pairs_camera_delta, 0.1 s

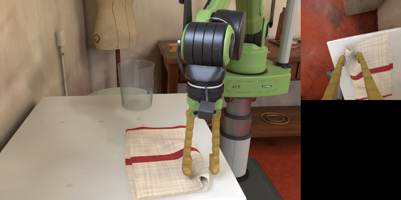R 104 138 629, 2 93 38, -100 5 -7, 40. Camera 1244, 0 -93 -37

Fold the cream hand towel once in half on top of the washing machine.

position x=+5 y=-30 z=-11 rotation rx=-0.1 ry=+0.0 rz=+0.0
